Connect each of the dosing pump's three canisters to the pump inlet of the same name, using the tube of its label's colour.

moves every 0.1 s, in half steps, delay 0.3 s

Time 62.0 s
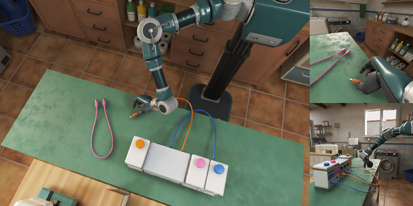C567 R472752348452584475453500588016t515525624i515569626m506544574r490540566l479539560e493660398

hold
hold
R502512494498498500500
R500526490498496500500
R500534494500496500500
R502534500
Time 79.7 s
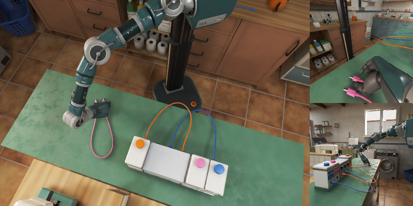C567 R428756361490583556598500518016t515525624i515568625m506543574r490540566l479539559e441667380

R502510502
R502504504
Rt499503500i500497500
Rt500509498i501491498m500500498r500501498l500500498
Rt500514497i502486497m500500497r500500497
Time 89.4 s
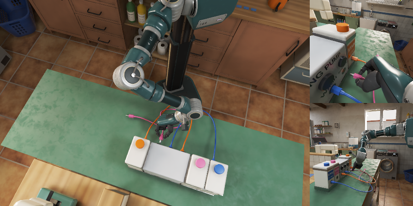C567 R505746314485587453405500530004t518533624i517560625m506545563r489543555l478542550e473663349

hold
hold
hold
hold
hold
hold
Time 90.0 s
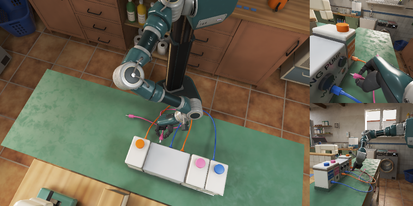C567 R505746314485587453405500530004t518533624i517560625m506545563r489543555l478542550e473663349

hold
hold
hold
hold
hold
hold
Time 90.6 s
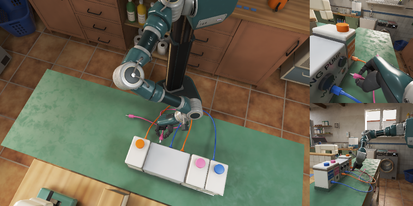C567 R505746314485587453405500530004t518533624i517560625m506545563r489543555l478542550e473663349

hold
hold
hold
hold
hold
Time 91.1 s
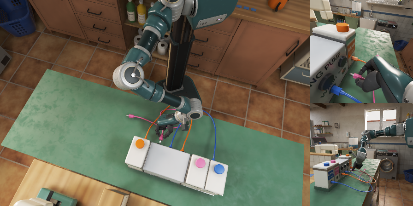C567 R505746314485587453405500530004t518534624i517560625m506545563r489543555l478542550e473663349

hold
hold
hold
hold
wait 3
Rt498512496i501489496
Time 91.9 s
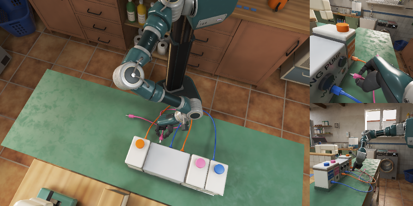C567 R505746314485587453405500530003t518534624i517559625m506545563r489543555l478542550e473663349

Rt499515493i502485493
Rt497495503i499505503m500498512r501497511l501497509
Rt498497503i499503503
Rt498498502i498502502
Rt499499501r500500502
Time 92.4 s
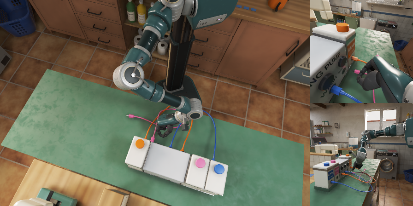C567 R505746314485587453405500530000t518542622i518552623m506545563r489543555l478542550e473663349

R498480506t499492500i498508500
R494456510498504500500t499486500i498514500
R478448522498516500500i499512500
R460460538496534502500t500493500
R441478553496550502500
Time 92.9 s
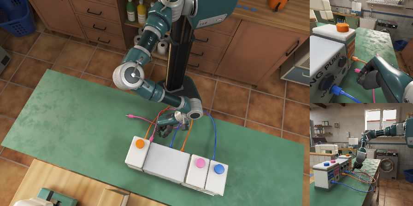C567 R505744314485587453405500530001t515535624i516559626m506543574r490540566l479539559e471661350

R431490559496562504500e466486520
R425496561496568504500e466486522
R429500561494570506500e466492524
R429508563496570506500
R429512561496570506500
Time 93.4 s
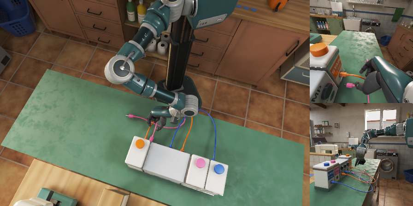C567 R493737324469585458419500559015t515525624i515568626m506543575r490540566l479539559e464659354

R435530553498566506500
R448550541498560506500
R468562524500544504500
R488562508500526502500
R500544502500512500500
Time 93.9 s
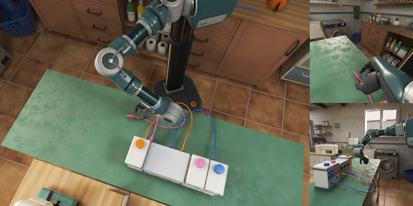C567 R474739339446582481467500594015t515525624i515568626m506543575r490540566l479539559e454660362

R502520502498504500500
hold
hold
R502498502
R500504502
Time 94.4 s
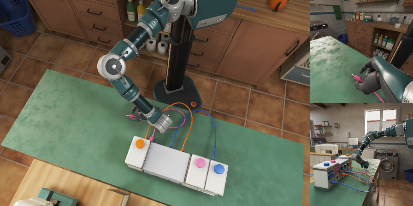C567 R469752342441580494490500599015t515525624i515568626m506543575r490540566l479539559e456665361

R492516508
R486530514
R490536512502500500500
R496534506
R502524504
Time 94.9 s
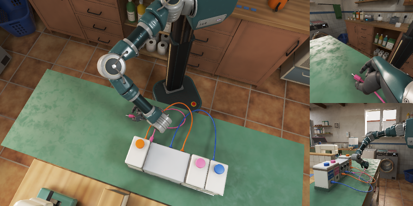C567 R469753343441581493489500599015t515525624i515568626m506543575r490540566l479539559e456665361

R502514504
hold
R500506504
Ri499501500
Rt498501500
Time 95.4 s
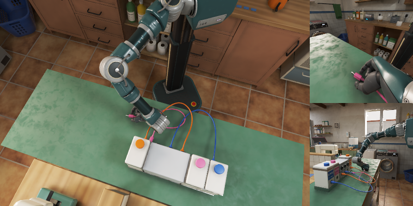C567 R467760344441580494489499599015t517525624i516568626m506543575r490540566l479539559e458669361

Ri499499500
Rt498505500i499495500
hold
Rt498506500i499494500
Rt498505500i500493500
R500506502498500498500t498505500i500492500
Rt499506499i501491499
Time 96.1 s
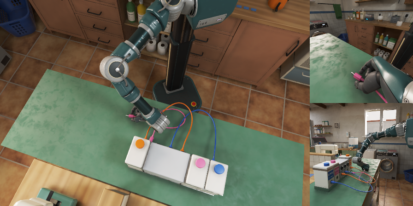C567 R467760344441580494489499599012t517527625i516566626m506543574r490540566l479539559e458669361

R498498500t499504500i501489499
R498486498t500512496i502483494m500500499
R502466498t502527489i505470486m500500497r500500497l500500498
R508446500t505538482i507465480l501500497
R516432496t505530488i505474488m500500497r500500497e488468504
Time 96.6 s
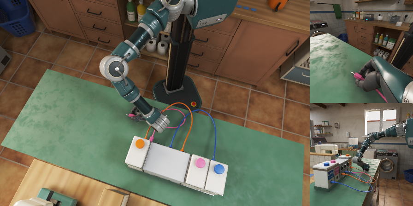C567 R467760345441581494489499599006t516532625i516562627m506543574r490540566l479539559e457669361

R522426490t504522492i503481492m500500497r500500497l501501497
R518444488t505523492i503480492m500500497r500500497
R510474496t505524491i504477491m500500497r500500497l500500498
R502494500t506527490i505475489m500500497r500500497l500500498
Rt505521493i503479492m500500497l500500498
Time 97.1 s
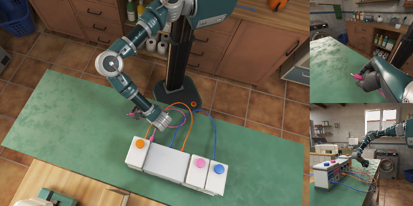C567 R470747343442581493489500599004t514532625i516559626m506543570r490540562l479539556e454662362

Rm500500497r500501498l500501498
Rt505521492i504480492m500500497
Rr499501498l500501499
hold
R502496504500498500500m500501499r499501499l500501499
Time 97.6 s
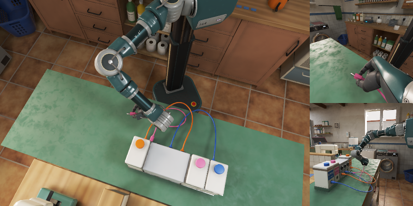C567 R470744342442581494489500599004t515532625i515559626m506544566r491540558l479540553e454661362

R510464510500482498500
R522430514500462496500
R540416508500448494500r500502499
R554426495502446496500t505525490i503475489e508464488
R570446475504446496500t505529488i504471486e534462464
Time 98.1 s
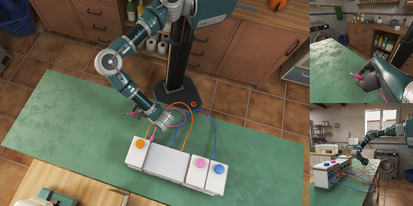C567 R471741342442581492485500599004t516533624i517560626m506544563r490542556l478542551e453660363

R582464461504448496500t505528488i504472487m500501499e553462447
R585482457504452496500t504524491i504476490e565474447
R587490457502456498500t503521493i503480492e567482449
R587494459502458496500e567482455
R587494459502462496500t504521493e573474457
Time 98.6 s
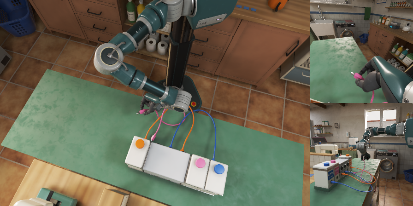C567 R486725337456584469442500582004t516533624i516559626m507545563r490543556l478542551e458652358

R587498457502466498500e576480461
R589500453502470498500e576490465
R589506453504472498500e578500469
R589508453502476498500
R589514457502480498500
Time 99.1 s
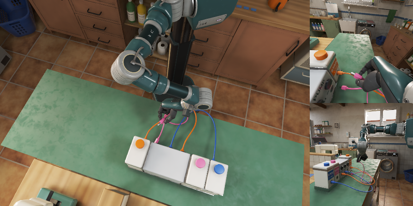C567 R511724324472586457416500554005t516532625i515559626m507546562r490543556l478542551e480646344

R589516459500482498500
R592518463500484498500
R592522467500486498500t504523491i504478491
R584534467500488498500t504521492i503480492
R572548465500492500500
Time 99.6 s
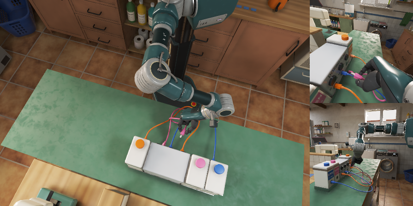C567 R531727313481587455408499539005t516532625i515559626m507546562r490543556l478542551e497648339

R544558467500496500500t504523491i504478491
R516560472t505527489i505474488
R496552476t505530487i506470486
R494538482t506534484i507467483
R496520492t506537481i508464480
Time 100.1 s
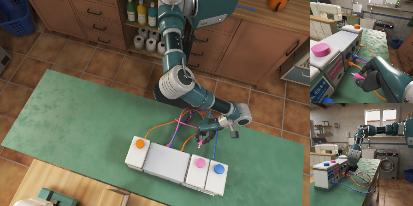C567 R551739303484588455405499531005t516533624i515559626m507546562r490543556l478542551e517658338

R500508500t505532486i506469485
Rt503524491i504477490m500500499r500501499l500501499
Rt503520493i504480492r500500499
Rm500499500
Ri499479491m500500501l500499500
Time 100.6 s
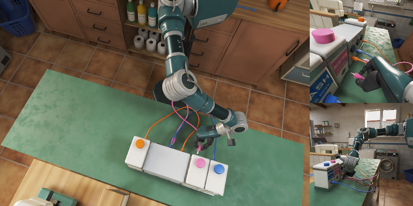C567 R549746299485588454405500531004t517533624i516559626m507546562r490543556l478542551e519661339

hold
hold
Rt504521492i503480492r500500501l501500501
hold
hold
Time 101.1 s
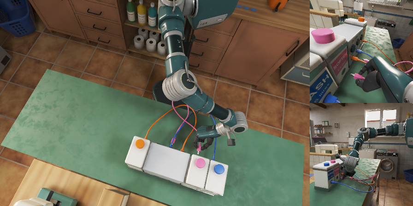C567 R549746299485588454405500531005t517532624i516559626m507545562r490543555l478542550e519662339

hold
hold
hold
hold
hold
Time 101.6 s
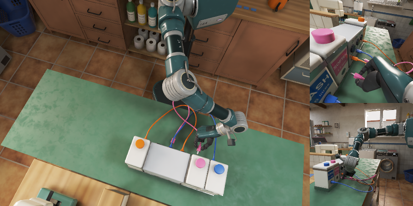C567 R549746299485588454405500531004t518533624i515559626m507545562r490543556l478542551e518661339

Rt501520493
hold
hold
hold
hold
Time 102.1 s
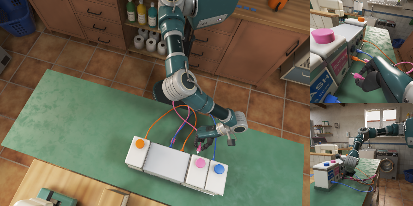C567 R549746299485588454405500531004t518533624i515560626m507545562r490543556l478542551e518661339

hold
R502498500
R498502488502500498500
R496506476
R494506474502500500500
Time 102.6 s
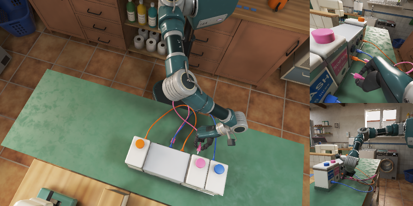C567 R549746299485588454405500531004t518533624i515560626m507545562r490543556l478542551e519661339

R496502478
R496498484
R496496488
R494496490500502500500t500520492
R494496490500506500500
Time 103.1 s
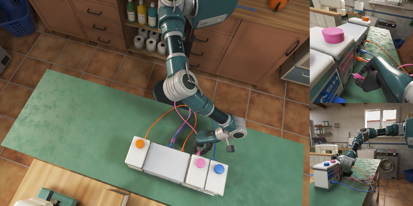C567 R548747293485589456405500531004t518533624i515560626m507545562r490543556l478542551e519663339

R498498486498512500500
R502498484498516500500t502524491i505475490
R502498482500518500500t504527489i506470487
R502498484500516500500t505530487i507466484
R502498484498514498500t506533484i508462480
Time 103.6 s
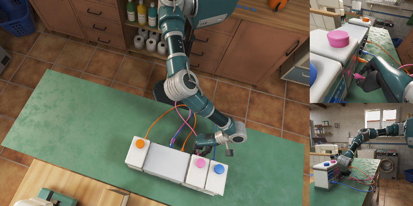C567 R547747290483588456407500536004t516534624i515560626m507545562r490543556l478542551e520663339

R500500482498510498500t507535482i509458476
R502500482t508535481i510456474
R504496484i510455473
R502492490t509533482
R498492492t509531484
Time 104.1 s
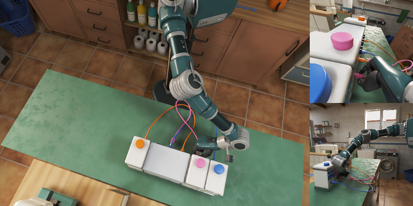C567 R547747288478589460412500547002t513537623i515563627m507546562r490543556l478542551e525666340

R494494494
R494496494496498500500
R496498500496490500500
R498500508498480500500
R496500514498474500500
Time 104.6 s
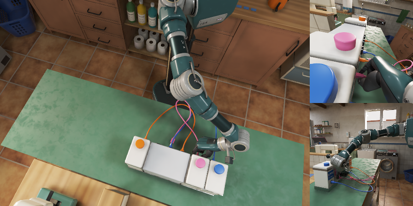C567 R547746287479589460412500547001t513539622i515564627m507546562r490543556l478542551e526666340

R496498520498476500500
R498498518500484500500
Rt506534481i510456474
hold
hold
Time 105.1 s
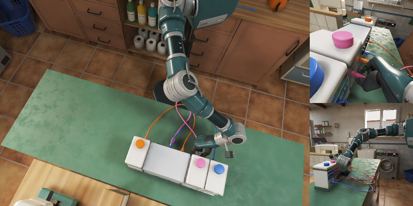C567 R546747289486588455405501531002t517536623i515562626m507546562r490543556l478542551e520663339

hold
hold
Rt501519493i504476491
Rt500501500i500500501
Rt500500499i500502500
Rt500500499i500502499
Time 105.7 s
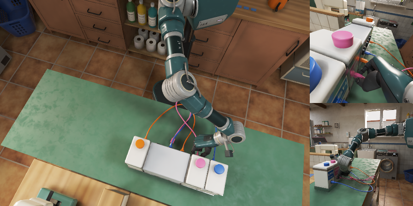C567 R546747289487588455405501530003t518536623i516561626m507546562r490543556l478542551e518662339

Rt500500499i500502499
Rt499499500i499503500
Rt498493501i499506500m500499504r500498504l501498502
Rt497491501m500500505r500499503l500499503
Rt497494500i500502499m500499505r500498507l500498506
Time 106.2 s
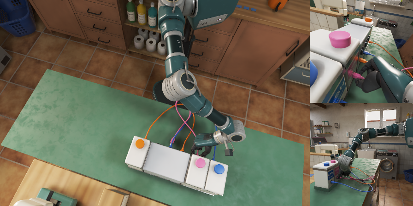C567 R546747290486589456405500530007t519532624i516564626m507546562r490543556l478542551e518662339

Rt498498500m500498505r500500504l500499504
R502484506m500498505r500500504
R502460514m499501504r500500502l501500502
R490444530498498502500m499501503r500500502
R467444552494494502500m500500502
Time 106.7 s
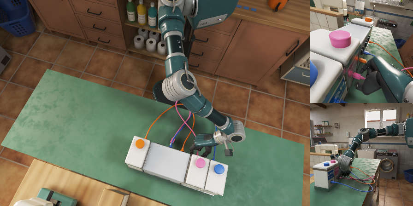C567 R546747290486589456405500530016t515525624i515569625m507544568r490541562l478539556e518662339

R439458565492490502500m500500502r500499501l500500502
R417472567492486504500r500499501
R403488563492486504500r500499501
R399498561490486504500e402480521
R401512559490486502500e408490525
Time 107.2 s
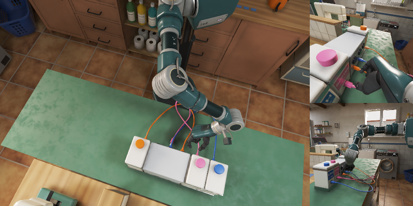C567 R538735300488587451403500525016t515525624i515569625m506543574r490541565l479539559e501651339

R407526557492488502500e418502527
R427546549492488502500
R452574535492490502500
R478582520494492502500e486568508
R492572510e500560504
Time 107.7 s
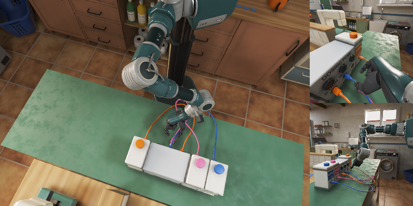C567 R513737314493582443401500513016t515525624i515569625m506544574r490540566l479539560e480650344

R494548508
R500520504
R500504504
hold
hold
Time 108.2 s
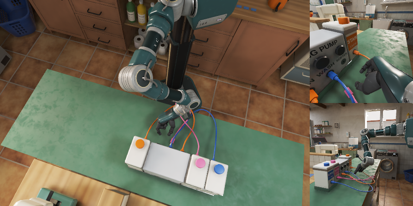C567 R508753318495580440400499508016t515525624i515569625m506544574r490540566l479539560e480661345

R518500486
R536502470
R548502465
R544504473
R534508482
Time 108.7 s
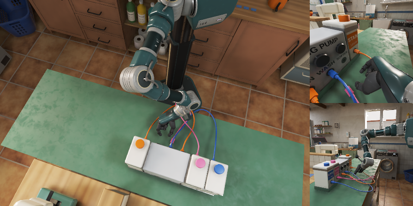C567 R510754316495580440400499508016t515525624i515569625m506544574r490540566l479539560e481661345

R524516490
R516520496
R510520500
R504514504500506500500
R498508508500512500500
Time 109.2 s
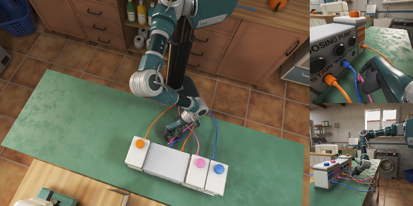C567 R518757310495580441400499508015t515527624i515569625m506544574r490540566l479539560e489664342

R490502512502522500500t500498500
R480500516502532500500
R472500520502538500500t500498500
R468500520502540500500
R468498520502542498500
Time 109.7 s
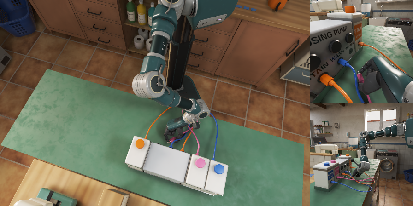C567 R517760312487581443402500522017t515524624i515569625m506544574r490540566l479539560e491668342

R470498520502542498500t500501500
R476498518502540500500
R482500514502536500500t500502500
R494500506502530500500t500501500
R502500502502522498500
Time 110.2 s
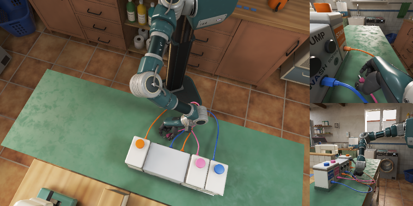C567 R509760317469582452416500555017t515524624i515569625m506544574r490540566l479539560e488670344

R506500502
R504500502
hold
hold
R512498502500512500500t499503500i500497500l500500499
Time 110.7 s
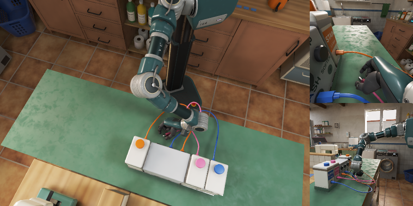C567 R508760318462583459426500567015t516526624i515569625m506544574r490540566l479539560e489672344

R524496502500526500500t500505499i501495499m500500497r500500497l500500497
R530498502502532500500t499499500i500500501m500500501r500500501l501500500
R528500504502532498500i500502500m500500501r500500501
R526502510502532498500l500500501
R524502510500530498500t500497501
R518502508500520500500
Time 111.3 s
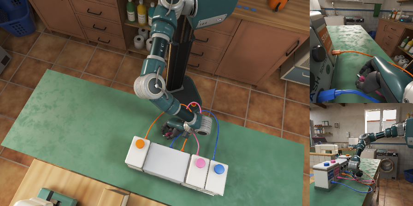C567 R512760318456583466438499579012t515528624i516567626m506543573r490540565l479539559e494674343

Rt498497500
Rt497497500
Rt496498500
Rt496498500i499500501
R502502502t495498500
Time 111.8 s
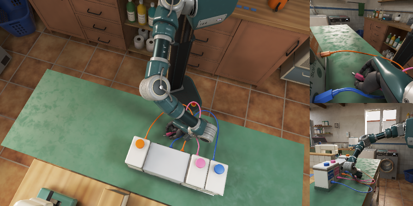C567 R515760319451584475454500589015t518526625i516568625m506544574r490540566l478539559e497676343

R506504504
R508506504
hold
Rt495498500
R504506504i498501500
R504498504
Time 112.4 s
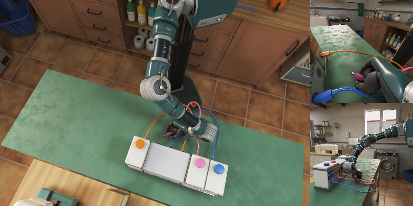C567 R516760319451583475454499589015t516525624i516568626m506544574r490540566l478539559e497676343

R504486504i498501499
R500474504
R496464504t498499500i500500499e488468494
R490456508e484454492
R484450510t501500500e478452494
R484458510t502500500i500500501e478468498
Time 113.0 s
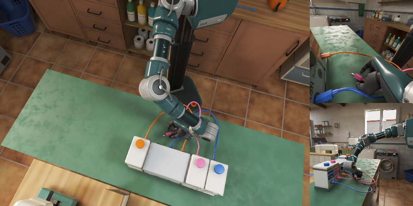C567 R516756320452584475453500588017t511524624i515568625m506544574r490540566l478539559e495673343

R488478506t503501500
Rt503501500
hold
hold
R502498502
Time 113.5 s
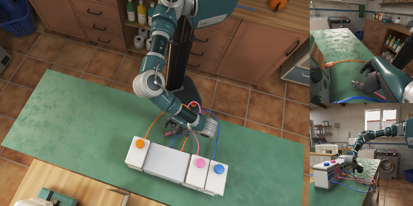C567 R513748321452584475453500588017t513524624i515569626m506544574r490540566l478539559e491666342

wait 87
R512520500500500498500t500499500i500501500
R520542498
R518552500
R508546500
R502534502
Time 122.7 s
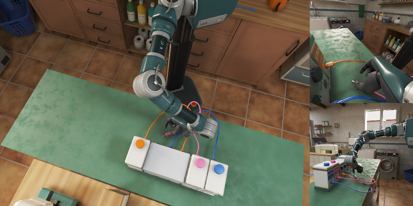C567 R514749321452584475453500588016t515525624i515569626m506544574r490540566l478539559e492667342

R500522504
R498508512500504500500
R494502520500510500500
R492502524500514500500
R492504522500514500500
